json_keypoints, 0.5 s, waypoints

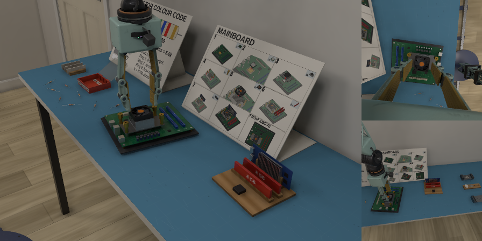R 575 -273 121, 0 0 -100, -98 21 0, 70. Camera 75 -1125 632, 52 68 -51, 79 -61 0
{"arm": {"points": [575.0, -272.9, 241.1, 619.2, -282.3, 121.2, 531.5, -263.2, 121.0]}}

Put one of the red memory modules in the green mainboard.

{"arm": {"points": [581.5, -304.1, 250.1, 602.4, -308.3, 130.2, 561.1, -299.7, 130.1]}}
